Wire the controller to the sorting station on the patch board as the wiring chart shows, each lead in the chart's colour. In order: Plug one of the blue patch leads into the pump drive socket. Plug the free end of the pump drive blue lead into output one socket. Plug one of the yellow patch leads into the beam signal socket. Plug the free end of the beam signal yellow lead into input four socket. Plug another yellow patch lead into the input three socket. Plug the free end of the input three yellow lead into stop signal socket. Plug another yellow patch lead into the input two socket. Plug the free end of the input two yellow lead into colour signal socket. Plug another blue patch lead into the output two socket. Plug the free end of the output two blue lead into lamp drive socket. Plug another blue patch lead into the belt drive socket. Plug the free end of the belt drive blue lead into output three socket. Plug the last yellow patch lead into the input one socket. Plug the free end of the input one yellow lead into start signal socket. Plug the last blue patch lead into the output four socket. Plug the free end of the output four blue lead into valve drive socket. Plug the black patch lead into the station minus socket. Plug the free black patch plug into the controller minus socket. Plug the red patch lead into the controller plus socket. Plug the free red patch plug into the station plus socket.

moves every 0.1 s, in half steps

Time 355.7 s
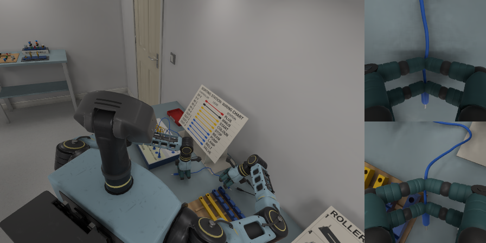C536 R568705402445582516555521581000t519494610i519506609m481506609r481494608e579652319 L519717417500600500522500402000t519505609i519493609m481494608r481506608e444649413

hold
hold
R494486495501502499500 L499480499i500510492
R491470492501506499500 L497456500
R484450488504514498500 L494422500501502496500
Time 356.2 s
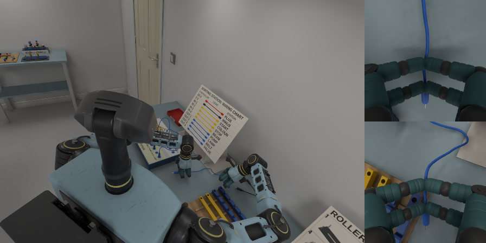C536 R568703402446582518556520580000t519494610i519506609m481506609r481494608e580651317 L519714417500600500522500402000t519505609i519493609m481494608r481506608e443648414

R480432486506522497500 L492396500502504489500
R471414492508534497500t500508493i500488490m500490491r500510492e529472443 L484374502503506465500t500492493i500512490m500510492r500490492e422460533
R465400502510544495500t500510492i500486488m500488489r500512490 L477364503505508442500t500491492i500514488m500512490r500488490e375470533
R455398524513552495500t500511491i500485486m500486488r500513488 L469362507506510421500t500490491i500516486m500514488r500486488e341480523
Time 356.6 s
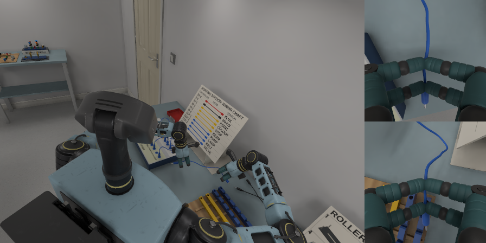C536 R563687401455583533574514566000t519495609i519506609m481506609r481494608e585647307 L518690418524597503518498402000t519505609i519494609m481494608r481506608e431641419

R450404547514556494500t500512489i500483484m500484485r500515486 L465366508504510411500t500489490i500517484m500515486r500485486
R448416569515560492500t500513488i500481482m500483483r500517484 L466370509502510408500t500487488i500518482m500517484r500483484
R450428582515560492500t500514487i500480480m500481481r500518482 L466374509500510407500i500519481m500518483r500483483
R452436589515558492500 L464374512502512408500
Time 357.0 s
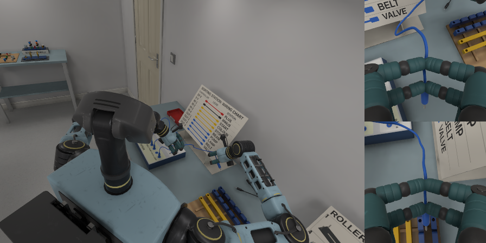C536 R555673414475581553593505536000t519495609i519505609m481506609r481494608e586643309 L513667419572570502510492401000t519505609i519494608m481494608r481506607e401641418

R454440589514552494500 L457374514504514411500
R458446579511542494500 L448384517508512425500
R464454568510534495500 L447400519512508440500
R475466550507524496500 L454428517513504460500
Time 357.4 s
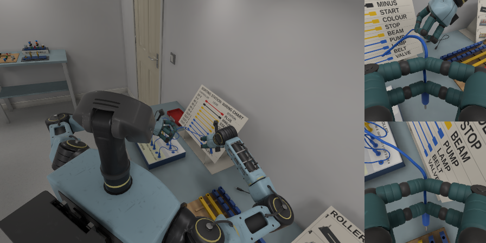C536 R549665427490578562599501514000t519495609i519505609m481506609r481494608e581640323 L506648422593537498500495400000t519505609i519494608m481494608r481506608e380638408

R483478533506514497500 L465452514511502474500
R493488516 L480474506507502487500
Rt500513488i500482482m500483483r500517484
R500498500500502500500t500511491i500485486m500486487r500514488 Lt500488489i500517483m500516484r500484484
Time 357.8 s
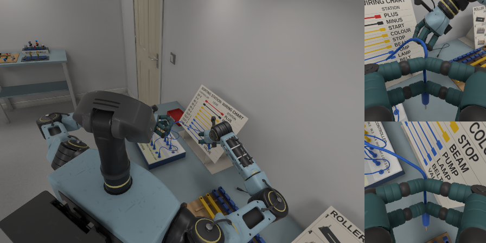C536 R547662432495577564600500508000t519495609i519505609m481506609r481494608e579639328 L501642424597526499499500400000t519505609i519494608m481494608r481506608e375635404

Rt500508494i500489491m500490492r500510492 Lt500490492i500514488m500513489r500487489
Ri500490492m500491493r500509493 Lt500493495i500510492m500509493r500491493
R500500497 Li500509493m500508494r500492494
hold
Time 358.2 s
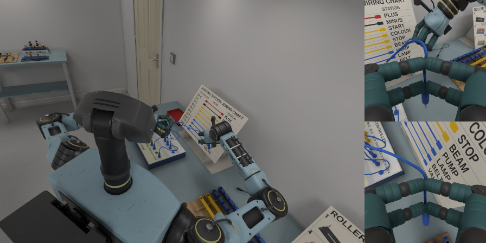C536 R547662432495577564600500507000t519495610i519506609m481506609r481494609e579639328 L501642424597526499499500400000t519505609i519494609m481494608r481506608e375635404

R501500496m500491492
R504500496 L503500494
R504500496
hold
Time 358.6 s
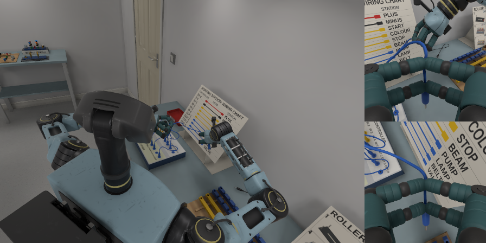C536 R547662432495577564600500507000t519495610i519506609m481506609r481494609e579639328 L502642424597526499499500400000t519505609i519494609m481494608r481506608e375635404

L500498497
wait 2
B500503500
B498513500
B497527501
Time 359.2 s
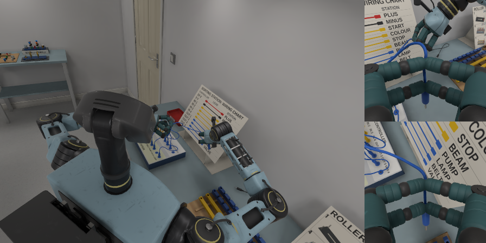C536 R547662432495577564600500507000t519495610i519506609m481506609r481494609e577639329 L501642424596527499499500400000t519505609i519494609m481494608r481506608e373635405

B495540502
B494549502
B494551502
B495547501
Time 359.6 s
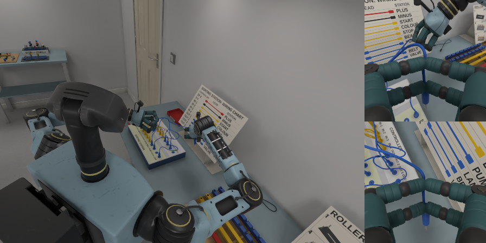C536 R527662441495577564600499508000t519495610i519506609m481506609r481494609e559639337 L481642433597526500500500400000t519505609i519494609m481494608r481506608e355635412

B496537501
B497524501
hold
hold
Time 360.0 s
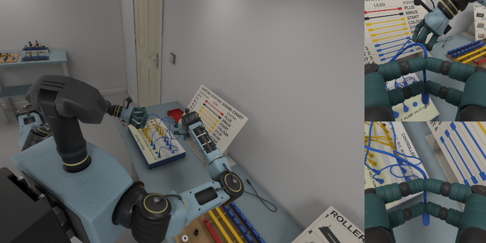C536 R516662446495577564600499508000t519495610i519506609m481506609r481494609e549639342 L470642438597526500500500400000t519505609i519494609m481494608r481506608e345636417

hold
hold
hold
hold
